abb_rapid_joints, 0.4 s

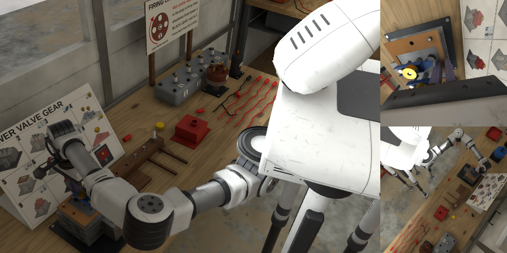R joints -63 104 92 99 76 86 -109, 743 113 122, 0 0 -100, 96 -28 0, 9. Torso joints 643. Base. Camera 256 667 957, 20 -74 -64, -95 -30 5
MoveAbsJ [-62.9,104.3,91.7,99.2,76.0,86.1,-109.2], vmax, fine, tool0;
g_MoveTo 8.7;
Set_torso [643.1];
Set_base [0.0,0.0,0.0];

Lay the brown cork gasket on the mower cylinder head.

g_MoveTo 23.7;
Set_base [-0.2,-0.2,0.0];
